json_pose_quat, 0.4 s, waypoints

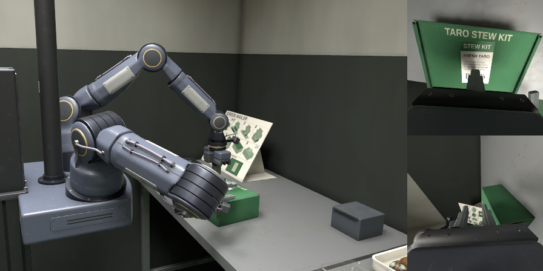R 489 -161 131, 92 36 -13, -14 0 -99, 31. L 523 -2 110, 0 0 -100, 6 -100 0, 0. Base. Camera -154 -1162 559, 46 86 -20, 88 -47 2
{"right": {"position": [0.489, -0.161, 0.131], "rotation": [0.554, -0.610, 0.438, -0.358], "gripper": 0.031}, "left": {"position": [0.523, -0.002, 0.110], "rotation": [0.000, 1.000, 0.031, 0.000], "gripper": 0.000}, "base": [0.000, 0.000, 0.000]}

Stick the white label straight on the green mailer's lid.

{"right": {"position": [0.504, -0.260, 0.163], "rotation": [0.555, -0.610, 0.438, -0.357], "gripper": 0.060}, "left": {"position": [0.499, -0.003, 0.099], "rotation": [0.000, 1.000, 0.031, -0.001]}}
